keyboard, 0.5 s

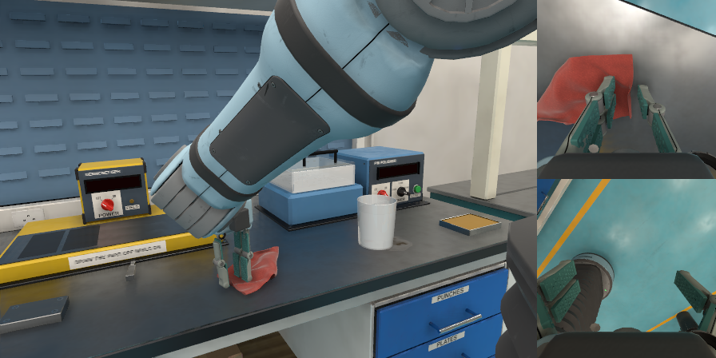R 833 155 411, 0 100 0, 93 0 -37, 120. L -80 312 606, 3 100 1, -76 3 -65, 30. Camera 339, -1 21 98, 100 4 0

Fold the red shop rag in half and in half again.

L> d1 f9 w1 x7
